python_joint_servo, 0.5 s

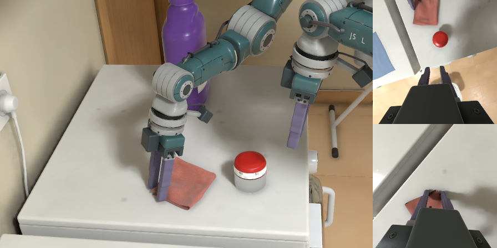R joints 43 3 -18 53 8 -81 22, 475 -169 16, 24 -5 -97, -16 -99 1, 31. L joints 85 23 -90 113 80 -82 33, 293 16 155, 8 -14 -99, -85 -53 0, 26. Torso joints 633. Camera 872 582 749, -44 -69 -57, -81 58 -8
right.servo_j([0.756, 0.045, -0.322, 0.923, 0.148, -1.417, 0.388])
right.gripper.move(0.031)
left.servo_j([1.483, 0.399, -1.572, 1.977, 1.398, -1.436, 0.569])
left.gripper.move(0.026)
torso.move(0.633)

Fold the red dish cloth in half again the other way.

right.servo_j([0.760, 0.054, -0.314, 0.985, 0.159, -1.485, 0.386])
right.gripper.move(0.046)
